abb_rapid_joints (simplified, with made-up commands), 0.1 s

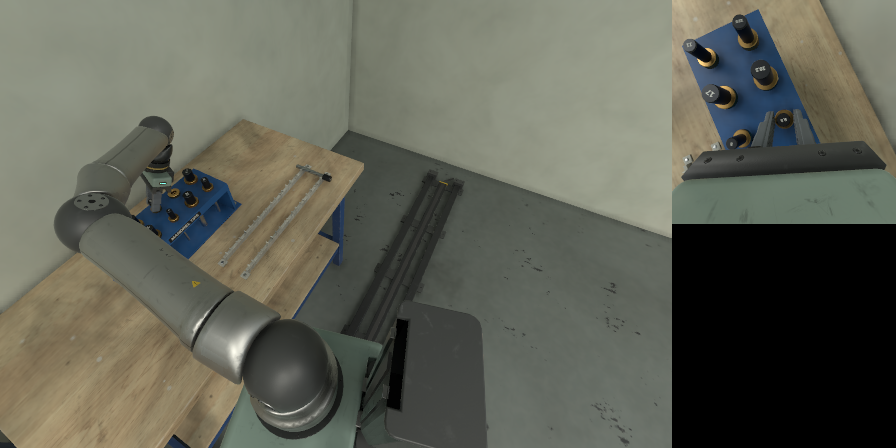R joints 13 79 -68 64 -88 -93 51, 601 -355 156, 27 38 -88, 82 -58 0, 27. Torso joints 584. Base. Camera -50 78 827, 14 -58 -80, -97 -24 0
MoveAbsJ [12.7,79.1,-67.8,64.1,-88.1,-92.7,50.9], v10, fine, tool0;
g_MoveTo 26.5;
Set_torso [583.8];
Set_base [0.0,0.0,0.0];

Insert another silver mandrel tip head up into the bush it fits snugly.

MoveAbsJ [12.6,79.1,-67.8,64.1,-88.1,-92.7,50.9], v10, fine, tool0;
g_MoveTo 31.5;
